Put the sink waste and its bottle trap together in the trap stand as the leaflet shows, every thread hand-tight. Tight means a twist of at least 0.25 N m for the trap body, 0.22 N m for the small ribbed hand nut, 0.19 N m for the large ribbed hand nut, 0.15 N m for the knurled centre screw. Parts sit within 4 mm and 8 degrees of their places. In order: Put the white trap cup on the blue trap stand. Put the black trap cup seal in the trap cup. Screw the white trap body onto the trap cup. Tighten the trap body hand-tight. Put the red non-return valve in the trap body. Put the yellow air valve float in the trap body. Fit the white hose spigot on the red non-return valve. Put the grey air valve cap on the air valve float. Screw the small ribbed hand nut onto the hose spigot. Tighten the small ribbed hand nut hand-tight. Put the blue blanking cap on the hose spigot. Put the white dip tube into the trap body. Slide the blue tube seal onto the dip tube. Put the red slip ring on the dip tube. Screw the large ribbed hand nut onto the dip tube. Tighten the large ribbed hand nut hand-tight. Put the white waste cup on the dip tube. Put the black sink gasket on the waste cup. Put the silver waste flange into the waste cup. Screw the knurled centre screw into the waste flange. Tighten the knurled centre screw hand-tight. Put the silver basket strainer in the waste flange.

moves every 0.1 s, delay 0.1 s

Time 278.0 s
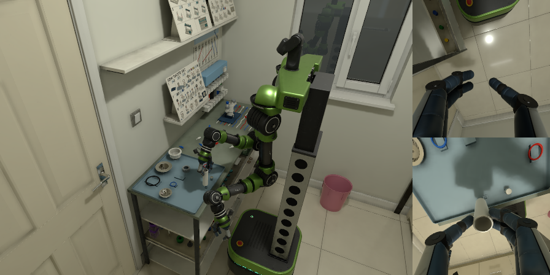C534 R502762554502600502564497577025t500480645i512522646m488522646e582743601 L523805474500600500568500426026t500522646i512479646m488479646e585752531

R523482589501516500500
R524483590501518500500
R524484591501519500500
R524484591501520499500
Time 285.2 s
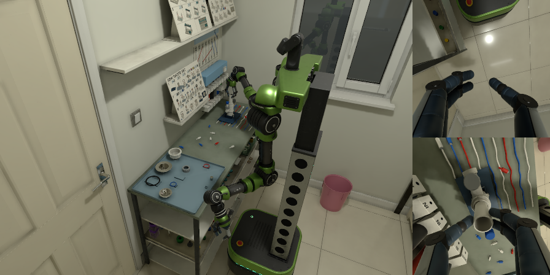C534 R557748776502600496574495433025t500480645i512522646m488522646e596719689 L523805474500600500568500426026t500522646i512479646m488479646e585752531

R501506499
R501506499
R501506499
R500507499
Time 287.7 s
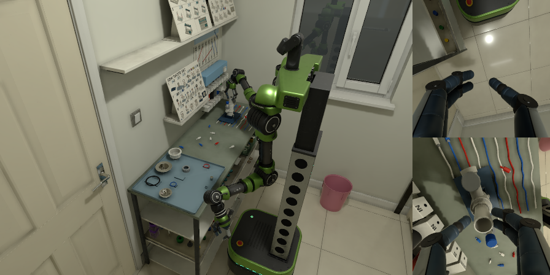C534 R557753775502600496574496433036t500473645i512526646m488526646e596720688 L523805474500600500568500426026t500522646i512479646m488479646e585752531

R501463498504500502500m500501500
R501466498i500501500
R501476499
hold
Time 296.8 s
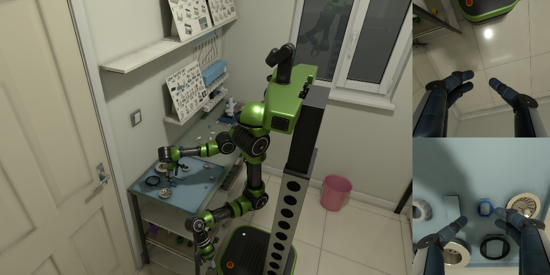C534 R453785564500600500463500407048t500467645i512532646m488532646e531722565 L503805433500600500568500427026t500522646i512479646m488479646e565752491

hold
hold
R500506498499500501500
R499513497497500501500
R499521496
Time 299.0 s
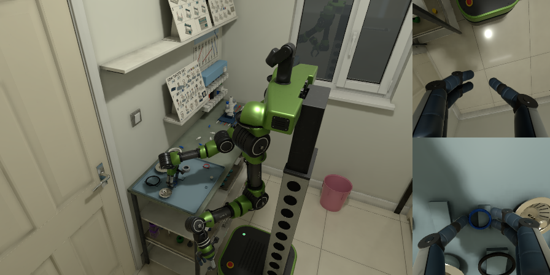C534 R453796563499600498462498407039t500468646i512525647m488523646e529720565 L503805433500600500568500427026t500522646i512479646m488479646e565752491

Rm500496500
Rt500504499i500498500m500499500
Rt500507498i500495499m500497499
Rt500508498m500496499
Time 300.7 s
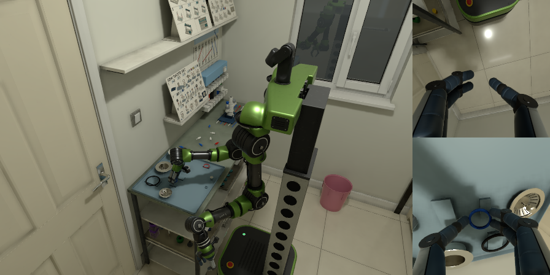C534 R454790566468595495459481411034t500471645i512522646m488522646e550738570 L503805433500600500568500427026t500522646i512479646m488479646e565752491

R536470565483539533500
R539468572480542529500
R540467575478544525500
R540466576477544522500
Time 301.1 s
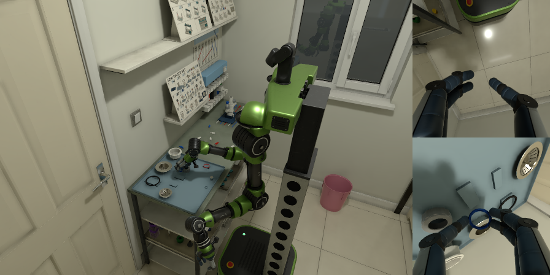C534 R463781584435576500442450436034t500471645i512522646m488521646e573749578 L503805433500600500568500427026t500522646i512479646m488479646e565752491

R540466576477543520500
R540466575476542519500
R539466575476542517500
R539466575475541516500
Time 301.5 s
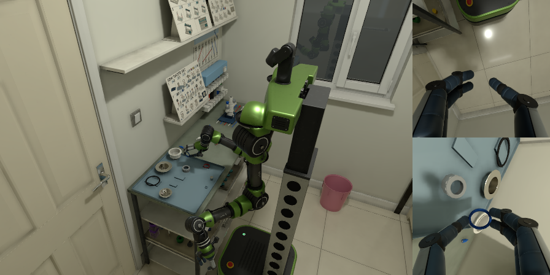C534 R475770608423561516437425482034t500471645i512522646m488521646e587752582 L503805433500600500568500427026t500522646i512479646m488479646e565752491

R538466575475541514500
R538466576474541513500
R538465576474540513500
R538465576475540514500
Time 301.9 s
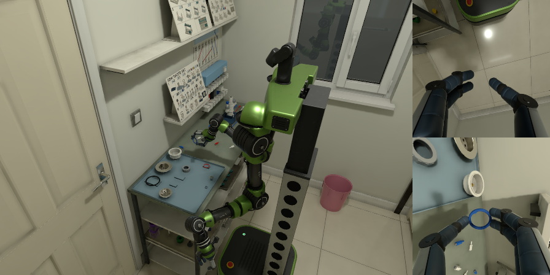C534 R487760632425556535453417530034t500471645i512522646m488521646e590753584 L503805433500600500568500427026t500522646i512479646m488479646e565752491

R538465575476540516500
R538466575477540517500t500504500i500499500m500496500
R538465575478539518500
R538465576479539519500m500496499
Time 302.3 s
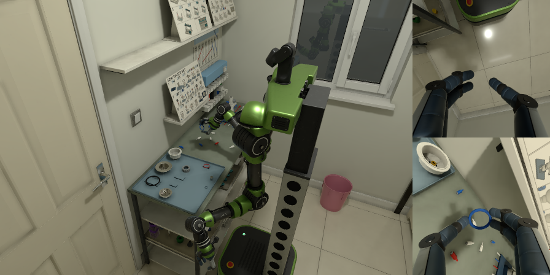C534 R499749656434556551487426566034t500471645i512522646m488521646e587752591 L503805433500600500568500427026t500522646i512479646m488479646e565752491

R538465576479538520500
R538465576480538520500
R538465576479538520500
R538465576478538518500
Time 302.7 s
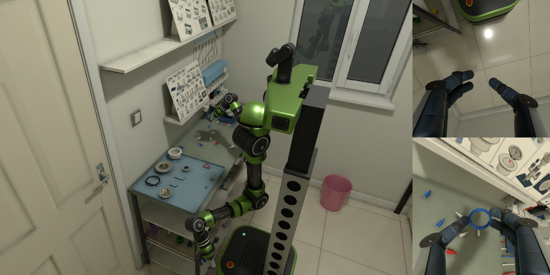C534 R511738681446557562532445577034t500471646i512523646m488522647e585749603 L503805433500600500568500427026t500522646i512479646m488479646e565752491

R537464576474538516500
R537463577471539513500
R537463577468540510500
R536463576466541507500
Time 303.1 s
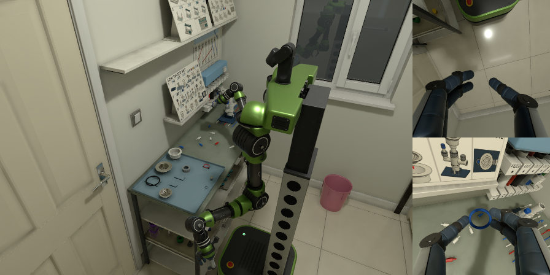C534 R523728705462566565570474567034t500471646i512523646m488522647e582742621 L503805433500600500568500427026t500522646i512479646m488479646e565752491

R534464573463540503500t500504499i500498500m500495499
R530467565461537498500t500505498i500497499m500494498
R522474549459530492500t500506498
R515481534459522487500
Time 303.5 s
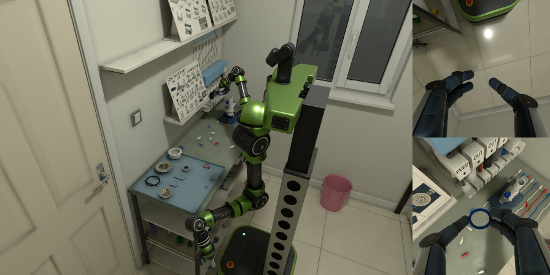C534 R533719726481584550592497540034t500471646i512523646m488522647e579724646 L503805434500600500568500427026t500522646i512479646m488479646e565752491

R509487521464514487500i500497499
R506490513471510488500
R504493506482506493500
R503495501491503496500
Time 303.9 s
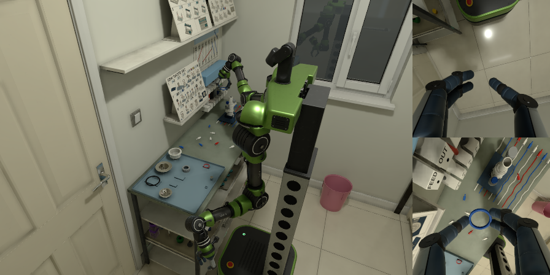C534 R538714738501600508599498517034t500471645i512522646m488522646e576698663 L503805434500600500568500427026t500522646i512479646m488479646e565752491

hold
hold
hold
hold
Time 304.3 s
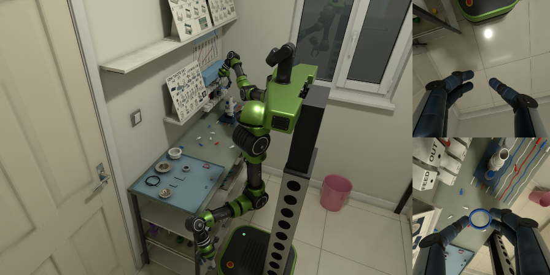C534 R539713738505600500599495514034t500471645i512522646m488522646e575692665 L503805434500600500568500427026t500522646i512479646m488479646e565752491

hold
hold
R500499498
R499499497
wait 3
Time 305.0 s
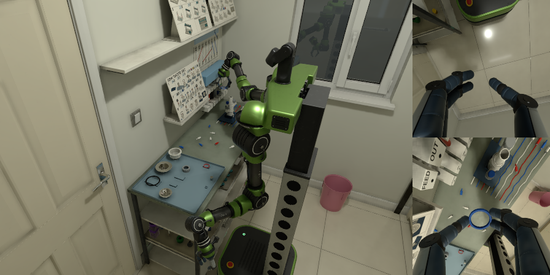C534 R539713738505600500599495514034t500471645i512522646m488522646e575692665 L503805434500600500568500427026t500522646i512479646m488479646e565752491

R501498498
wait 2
B500497500
B500487500
B500474500
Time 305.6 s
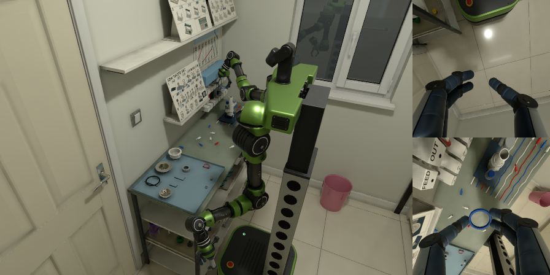C534 R539713738505600500599495514034t500471645i512522646m488522646e575692665 L503805434500600500568500427026t500522646i512479646m488479646e565752491

B500461500
B500452500
B500447501
B500447501
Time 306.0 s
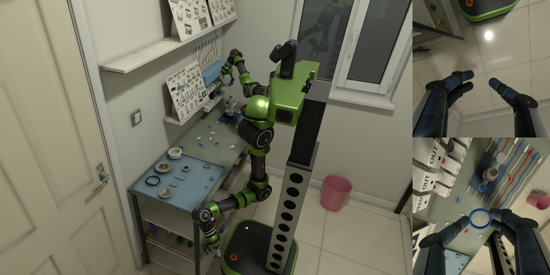C534 R547713754505600500599495514034t500471645i512522646m488522646e582692679 L511805450500600500568500427026t500522646i512479646m488479646e572751504

B500451500
B500458500
B500469500
B500482500
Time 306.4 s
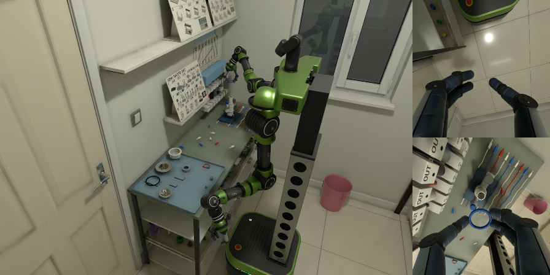C534 R556713773505600500599495514034t500471645i512522646m488522646e592692698 L521805468500600499568499427026t500522646i512479646m488479646e581752523

hold
hold
hold
hold
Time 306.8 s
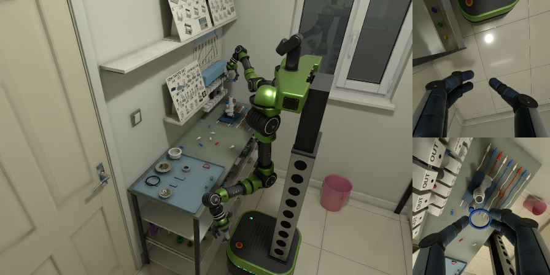C534 R557712774505600500599495514034t500471645i512522646m488522646e594692701 L521805470500600500568500427026t500522646i512479646m488479646e583752527

hold
hold
hold
hold
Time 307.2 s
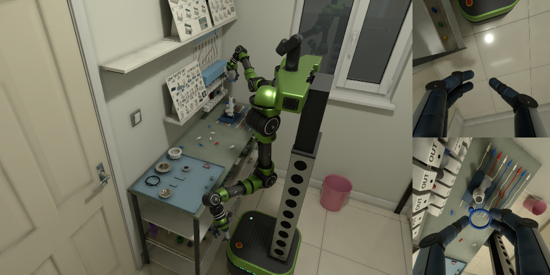C534 R557713775505600500599495514034t500471645i512522646m488522646e594692702 L522805470500600499568499427026t500522646i512479646m488479646e583752527

hold
hold
hold
hold
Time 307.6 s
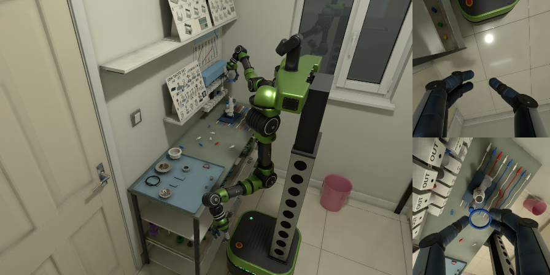C534 R557713775505600500599495514034t500471645i512522646m488522646e594692702 L521805470500600500568500427026t500522646i512479646m488479646e583752527

hold
hold
R500502498e499503500 L500504499e500504500
R500510498e499511500 L500512499e500511500
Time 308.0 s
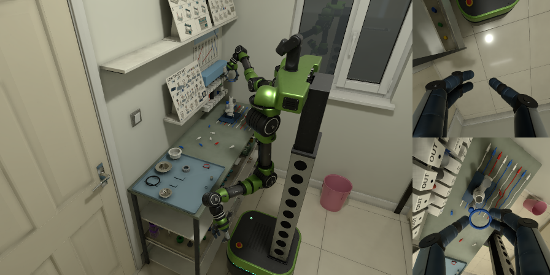C534 R557713775505600500599495514034t500471645i512522646m488522646e594692702 L522805470500600500568500427026t500522646i512479646m488479646e583752527

R500520498e500520500 L500521499e500520500
R501528498e500527499 L500529499e500526500
R501532499e500530499 L500533499e500528500
R501531499e500530499 L500533499e500528500
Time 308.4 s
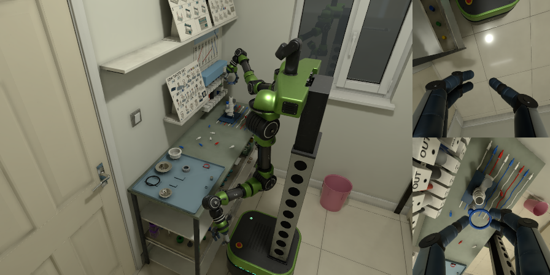C534 R557720775505600500599495514034t500471645i512522646m488522646e594697701 L521812470500600500568500427026t500522646i512479646m488479646e583756527

R501529498e500529500 L501531499e500528500
R500527498e499528500 L501528499e500528500
R500527498e499528500 L501528499e500528500
R500524499e499526501 L500525499e500528500
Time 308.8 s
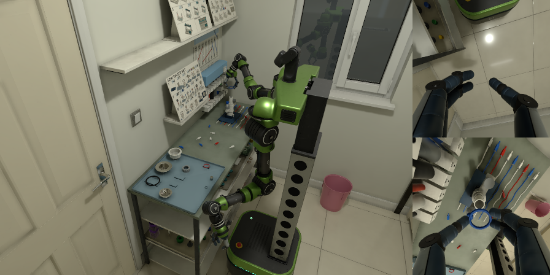C534 R557728775505600500599495514034t500471645i512522646m488522646e594707701 L522821470500600500568500427026t500522646i512479646m488479646e583765527

R500518499e499521502 L500519499e500526500
hold
hold
R501499498
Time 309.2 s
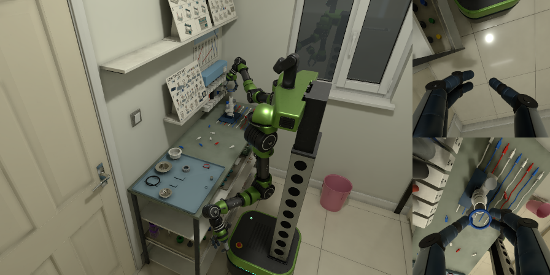C534 R557735775505600500599495514034t500471645i512522646m488522646e594714702 L521827470500600499568500427026t500522646i512479646m488479646e583773527

hold
hold
hold
R501509499
R501518499
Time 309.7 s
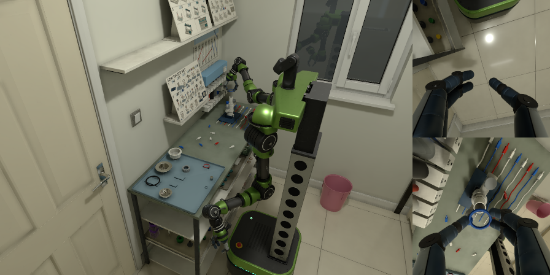C534 R557735775505600500599495514034t500471645i512522646m488522646e594714702 L521827470500600500568500427026t500522646i512479646m488479646e583774527

R502526499
R502528499
R501521499
hold
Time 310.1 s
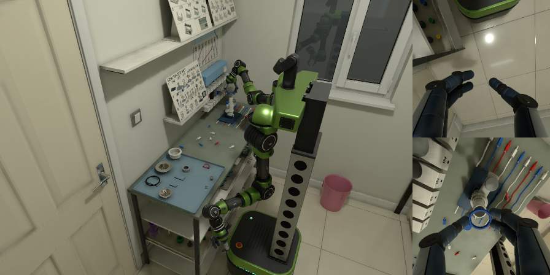C534 R557742775505600500599495514034t500471645i512522646m488522646e594718700 L521827470500600500568500427026t500522646i512479646m488479646e583774527

hold
hold
hold
hold
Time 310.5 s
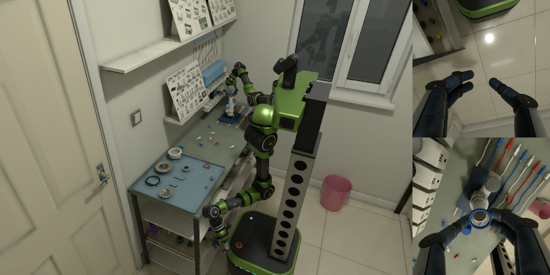C534 R557745775505600500599495514034t500471645i512522646m488522646e594719700 L521827470500600500568500427026t500522646i512479646m488479646e583774527

hold
R501501498501501501500
R501502498
R501503498502500501500
R500503498
R500504498
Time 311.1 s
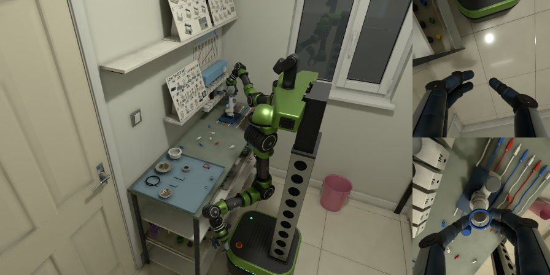C534 R557746775504600501599496514034t500471645i512522646m488522646e595720699 L521827470500600500568500427026t500522646i512479646m488479646e583774527

R500505498
R500505499
R501505499
R501505499
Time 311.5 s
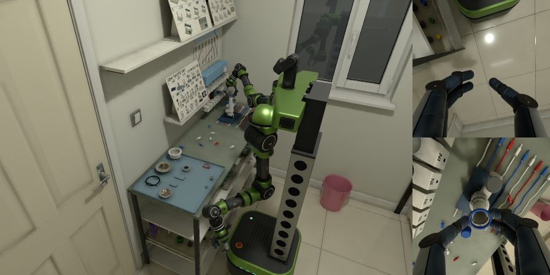C534 R557748775504600502599496514034t500471645i512522646m488522646e595722699 L521827470500600500568500427026t500522646i512479646m488479646e583774527

R501505499
R500505499
R500506499
R500507498
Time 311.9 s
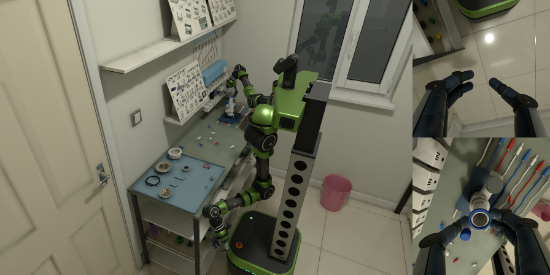C534 R557749775504600502599496514034t500471645i512522646m488521646e595723698 L521827470500600500568500427026t500522646i512479646m488479646e583774527

R501506498
R501506498
R501506499
R501507499
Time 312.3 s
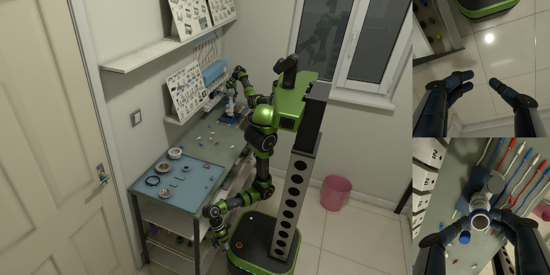C534 R557752775504600502599496514034t500471645i512522646m488521646e595724698 L521827470500600500568500427026t500522646i512479646m488479646e583774527

R500507499
R500506499
R500506499
R501506499
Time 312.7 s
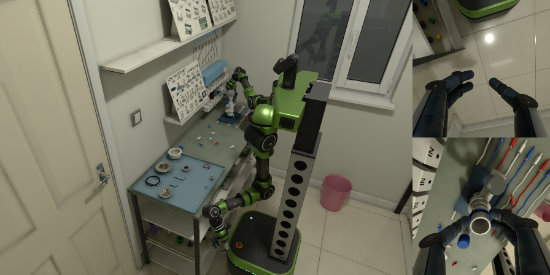C534 R557754775504600502599496514034t500471645i512522646m488521646e595725697 L521827470500600500568500427026t500522646i512479646m488479646e583774527

R501506498
R501506499
R501506499
R500506499
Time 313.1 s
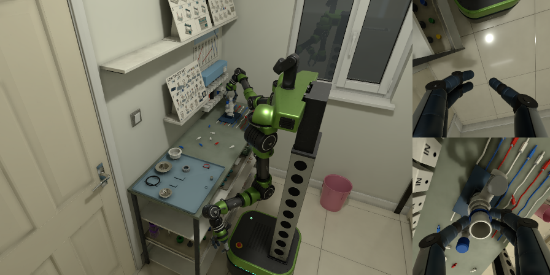C534 R557757775504600502599496514034t500471645i512522646m488521646e595725697 L521827470500600500568500427026t500522646i512479646m488479646e583774527

R500507499
R500507498
R501507498
R501506498
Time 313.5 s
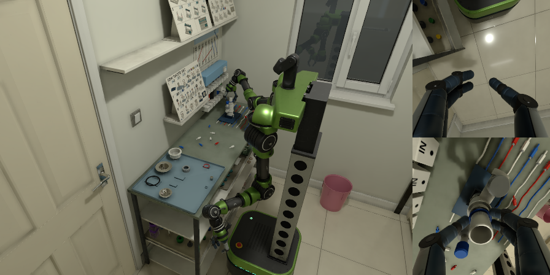C534 R557759775504600502599496514034t500471645i512522646m488521646e595726696 L521827470500600500568500427026t500522646i512479646m488479646e583774527

R501506499
R501506499
R500505499
hold
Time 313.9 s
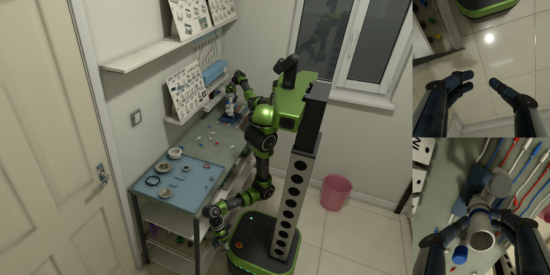C534 R557762775504600502599496514034t500471645i512522646m488521646e596727696 L521827470500600500568500427026t500522646i512479646m488479646e583774527

hold
hold
Rt500502500i500498500m500497500
Rt500499500i500499500m500499500
Rt500498500i500502500m500502500
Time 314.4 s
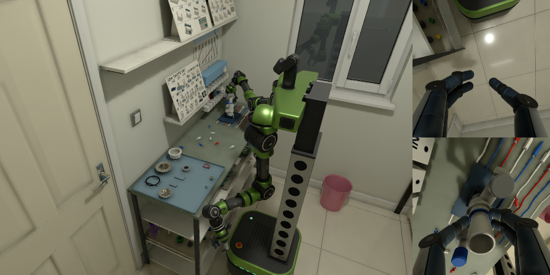C534 R557762775504600502599496514034t500471645i512522646m488522646e596727696 L521827470500600500568500427026t500522646i512479646m488479646e583774527

Rt500497500i500503500m500503500
Rt500497500i500505500m500504500
hold
Ri500505500m500505500
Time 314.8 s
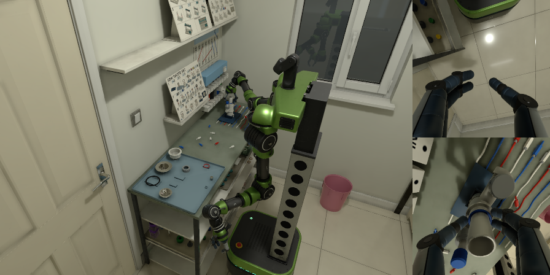C534 R557763775504600502599496514041t500468645i512526646m488525646e596727696 L521827470500600500568499427026t500522646i512479646m488479646e583774527

Rt500501500i500504500m500505500
R501492499m500505500
R501482499500500501500i500502500
R501467499500501502500
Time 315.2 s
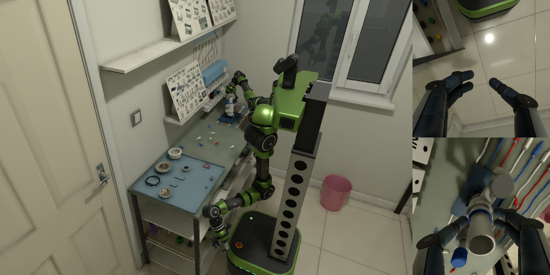C534 R557762775504600502599496514045t500468645i512530646m488530647e596727696 L521827470500600500568500427026t500522646i512479646m488479646e583774527

R501452498499501503500
R501447498
R501449499499500502500
R501462499499500502500
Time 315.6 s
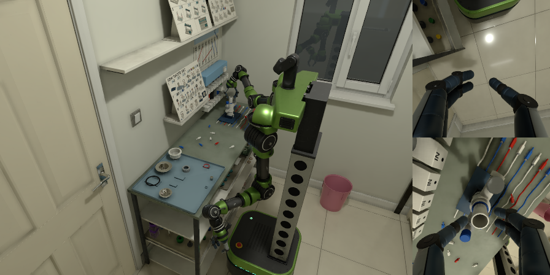C534 R557748775501600501599499513046t500468645i512531646m488531647e596723698 L521827470500600500568500427026t500522646i512479646m488479646e583774527

R501476499
hold
hold
hold
